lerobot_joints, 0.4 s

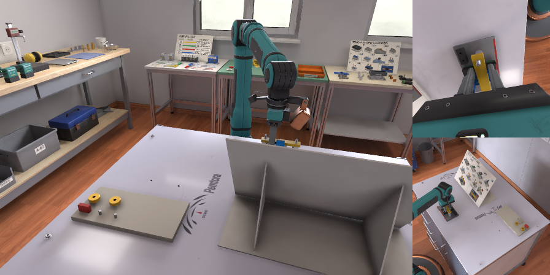R joints -23 -11 112 0 79 -68, 503 190 75, 0 0 -100, -100 -2 0, 31. Base. Camera 1367 232 520, -84 -28 -47, -31 95 0
{"j1.pos": -23.3, "j2.pos": -10.8, "j3.pos": 111.8, "j4.pos": -0.2, "j5.pos": 78.9, "j6.pos": -67.9, "grip.pos": 28, "forward.pos": 0.0, "left.pos": 0.0, "turn_left.pos": 0.0}

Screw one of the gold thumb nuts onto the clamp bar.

{"j1.pos": -23.2, "j2.pos": -10.9, "j3.pos": 110.0, "j4.pos": -0.2, "j5.pos": 80.9, "j6.pos": -68.1, "grip.pos": 28, "forward.pos": 0.0, "left.pos": -0.1, "turn_left.pos": 0.0}
